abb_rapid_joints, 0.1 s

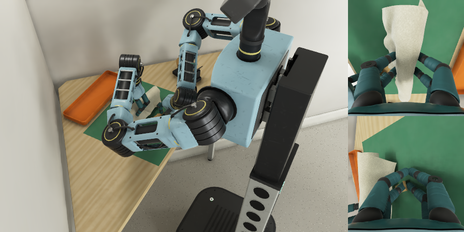R joints 82 10 -120 118 -136 98 123, 369 -56 863, 54 -27 -79, -82 0 -57, 0, tips 19 0 131, 19 10 131, -19 8 132, -19 -7 132. L joints 58 19 -68 94 -120 101 65, 454 38 911, 0 0 -100, 100 0 0, 31, tips 19 24 130, 19 -23 130, -19 -23 131, -19 21 130. Torso joints 731. Base. Camera -164 804 1884, 34 -60 -72, -87 -50 0
T_ROB_R: MoveAbsJ [81.6,9.6,-119.6,117.7,-135.9,98.0,123.0], vmax, fine, tool0;
T_ROB_R: g_MoveTo 0.0;
T_ROB_R: Set_thumb [18.6,-0.4,131.0];
T_ROB_R: Set_index [18.6,10.4,131.1];
T_ROB_R: Set_middle [-18.6,8.0,132.3];
T_ROB_R: Set_ring [-18.6,-6.6,131.9];
T_ROB_L: MoveAbsJ [58.0,19.1,-67.5,93.6,-120.2,101.0,65.4], vmax, fine, tool0;
T_ROB_L: g_MoveTo 31.5;
T_ROB_L: Set_thumb [19.0,24.3,130.0];
T_ROB_L: Set_index [18.6,-23.4,130.5];
T_ROB_L: Set_middle [-18.6,-22.6,130.5];
T_ROB_L: Set_ring [-18.6,21.4,129.9];
Set_torso [731.4];
Set_base [0.0,0.0,0.0];

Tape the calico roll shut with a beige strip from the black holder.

T_ROB_R: MoveAbsJ [81.5,9.6,-119.6,117.7,-135.9,98.0,123.0], vmax, fine, tool0;
T_ROB_R: Set_thumb [18.6,9.0,125.9];
T_ROB_R: Set_index [18.6,-5.7,123.4];
T_ROB_R: Set_middle [-18.6,-10.5,122.7];
T_ROB_R: Set_ring [-18.6,10.6,122.8];
T_ROB_L: MoveAbsJ [56.4,20.1,-68.4,95.9,-121.1,100.3,66.8], vmax, fine, tool0;
T_ROB_L: g_MoveTo 17.0;
T_ROB_L: Set_thumb [18.9,16.0,127.9];
T_ROB_L: Set_index [18.6,-9.3,126.5];
T_ROB_L: Set_middle [-18.6,-9.4,126.2];
T_ROB_L: Set_ring [-18.6,8.6,125.9];
Set_base [-0.1,-0.1,0.0];
